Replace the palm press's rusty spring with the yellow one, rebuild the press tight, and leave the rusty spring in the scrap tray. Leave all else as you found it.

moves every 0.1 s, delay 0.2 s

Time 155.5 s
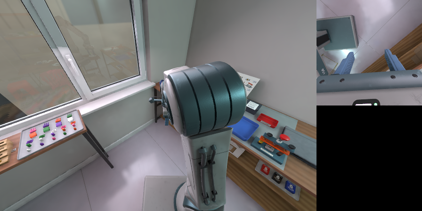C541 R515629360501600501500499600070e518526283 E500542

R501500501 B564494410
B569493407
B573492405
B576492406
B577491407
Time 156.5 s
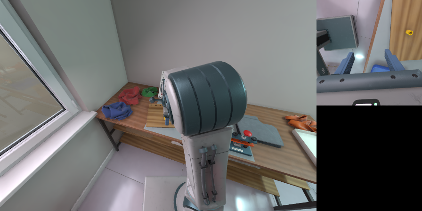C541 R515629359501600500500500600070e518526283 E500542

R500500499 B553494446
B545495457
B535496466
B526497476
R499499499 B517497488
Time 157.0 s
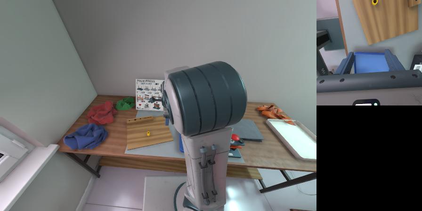C542 R515629359501600500500500600070e518526282 E500542

hold
hold
hold
hold
hold
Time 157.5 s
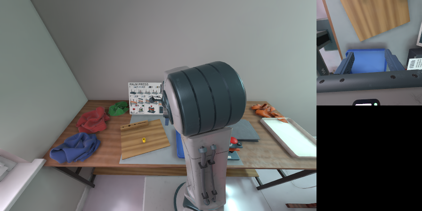C541 R515629359501600500500500600070e518526283 E500542

hold
R500500499
hold
hold
hold
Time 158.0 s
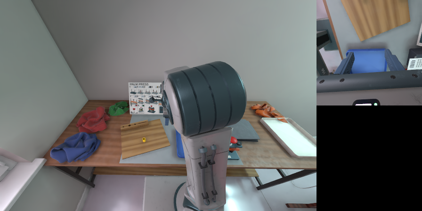C541 R515629360501600500500500600070e518526283 E500542

R512500497500500500492 B500500500
R525501493
R540500490
R548500488
R551500487
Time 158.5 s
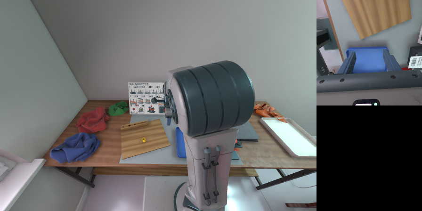C541 R519629358501600500501500600062e521525282 E500542

R552501487
R551501487
R552501487
R552501486
R552501486
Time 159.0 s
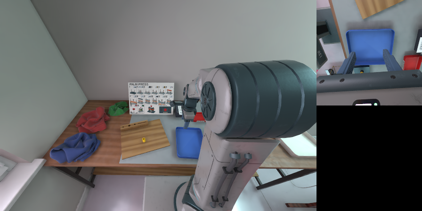C541 R544629352500600500500500600062e533523278 E500542

R551500486
R552499486
R553500486
R553501487e493505524
R552502488
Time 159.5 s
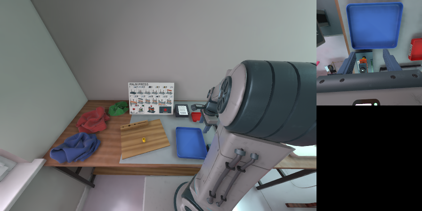C541 R571629345500600501500499600062e538522279 E500542

R551501488
R551501487
R550503487
R547510489
R541517492
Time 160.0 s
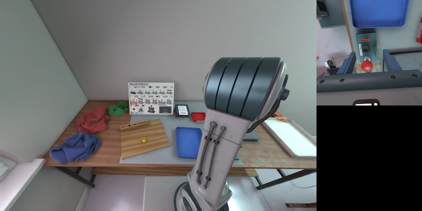C541 R597630339500600500500500600062e538525292 E500542

R529520496
R517517499
R507510500
hold
R500500500
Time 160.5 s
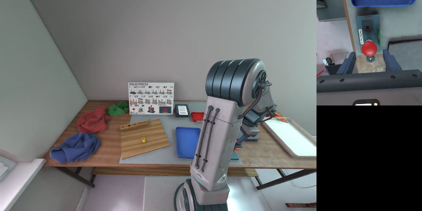C541 R615637335500600500500500600062e546531306 E500542

hold
hold
hold
R500500501
hold
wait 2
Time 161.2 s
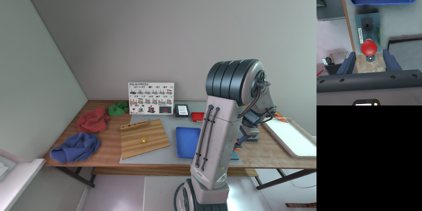C541 R616638336501600500500500600062e547532307 E500542

R500504500499500500496
R501510500
R501516500
R501518499
R500519499
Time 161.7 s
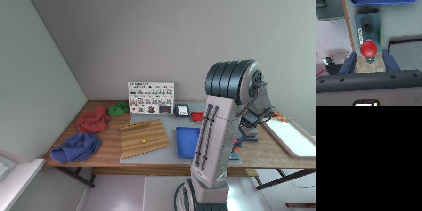C541 R616641336501600499500501600058e547533309 E500542

R499519500
R499515500
R499510500
R499505500
hold
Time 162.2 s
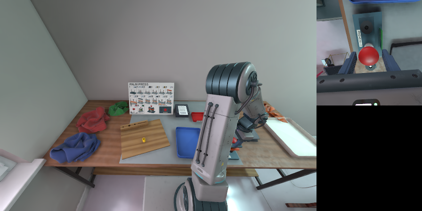C541 R616650336501600499501501600058e550536314 E500542

hold
hold
R500500500501500500460
R500500500500500500460
R500500500500500500460
R500500500500500500490
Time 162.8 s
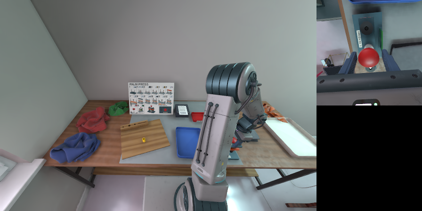C541 R616650336501600500500500600043e550536314 E500542

R500500500500500500490
R500500500500500500490
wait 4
R500498500
R500496500
R500494499
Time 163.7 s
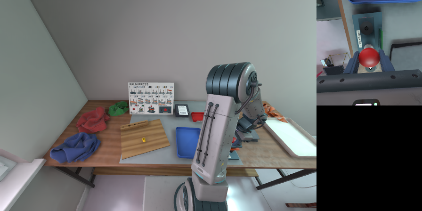C541 R616650336501600500500500600043e550536314 E500542

R500493499
R500493500
R500493500
R500494500
R500496500
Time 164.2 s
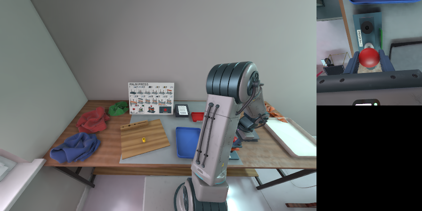C541 R616648335501600500500500600043e550535312 E500542

R500498500
hold
hold
R501486500
R500473501
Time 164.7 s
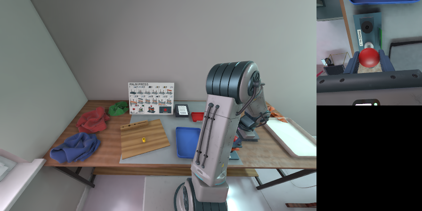C541 R615646335501600500500500600043e549534311 E500542

R496461501e487489480
R489461503
R476471509
R462486513
R453498516
